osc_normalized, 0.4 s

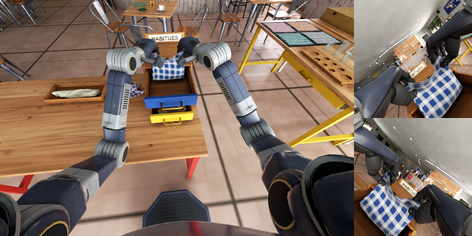R 685 -83 331, 54 20 -82, 77 28 57, 0, tips 15 43 122, 19 59 126, 3 56 126, -13 50 122, -27 52 109. L 685 34 330, 54 -20 -82, -77 28 -57, 1, tips 16 -44 122, 21 -59 125, 4 -60 124, -13 -56 121, -28 -58 109. Base. Head -6 54. Camera 107 -8 662, 58 -6 -81, -10 -100 0

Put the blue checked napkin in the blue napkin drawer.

[-0.058, 0.000, -0.105, 0.000, 0.000, 0.000, 1.00, 0.000, 0.000, 0.000, 0.000, 0.000, 0.000, 0.000, 0.000, 0.000, 0.000, 0.000, 0.000, 0.000, 0.000, 0.000, -0.063, -0.001, -0.105, 0.000, 0.000, 0.000, 1.00, 0.000, 0.000, 0.000, 0.000, 0.000, 0.000, 0.000, 0.000, 0.000, 0.000, 0.000, 0.000, 0.000, 0.000, 0.000, 0.000, 0.000, 0.000, 0.000, 0.000]
